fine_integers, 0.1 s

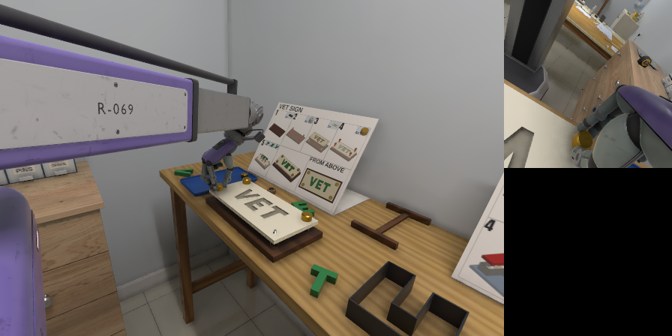R 547 372 69, 0 -1 -100, -99 16 -1, 17, tips 15 28 122, 24 60 122, 6 61 122, -8 29 64, -17 31 56. Base. Camera 186 -230 391, 59 73 -36, 78 -62 2
54675,37223,6940,20353,-23866,193,1742,1452,2817,12191,2380,6007,12240,590,6111,12221,-781,2899,6399,-1705,3101,5631,0,0,0

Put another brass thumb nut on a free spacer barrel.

54749,37308,6930,14363,-27939,180,215,1749,4698,11494,2199,5209,12041,563,5537,11964,-809,2923,6255,-1653,3115,5769,1,3,2
